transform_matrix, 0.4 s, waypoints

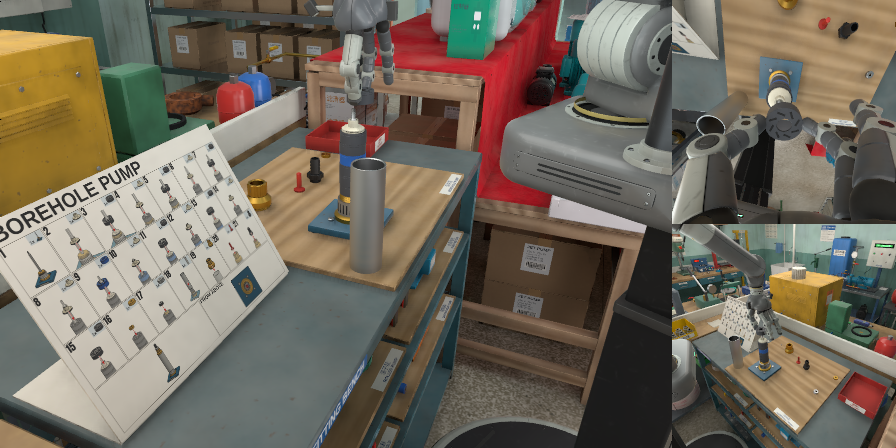R 474 134 301, 1 -3 -100, 47 -88 4, 46, tips 0 -35 176, 30 95 177, 0 34 178, -30 95 176. Base. Camera -238 860 546, 65 -60 -47, -68 -73 0
matrix: 0.883 0.469 0.014 0.474 0.469 -0.883 -0.035 0.134 -0.004 0.037 -0.999 0.301; gripper: 0.046; thumb: 0.000 -0.035 0.176; index: 0.030 0.095 0.177; middle: 0.000 0.034 0.178; ring: -0.030 0.095 0.176
base: 0.000 0.000 0.000

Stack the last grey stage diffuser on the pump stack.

matrix: 0.883 0.470 0.016 0.481 0.470 -0.882 -0.031 0.143 0.000 0.035 -0.999 0.297; gripper: 0.031; thumb: 0.000 -0.025 0.174; index: 0.030 0.094 0.177; middle: 0.000 0.019 0.175; ring: -0.030 0.094 0.176
